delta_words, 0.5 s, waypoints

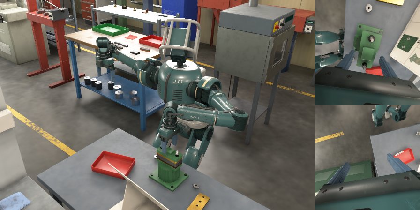R -300 702 1554, 0 100 0, 76 0 -65, 110. L 61 870 1111, 0 100 0, -64 0 -77, 72. Base. Camera 1867, 0 50 87, 100 0 0

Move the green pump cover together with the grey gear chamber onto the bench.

R right 0 L right 1 down 59 near 1 tipnear 1 B500500500
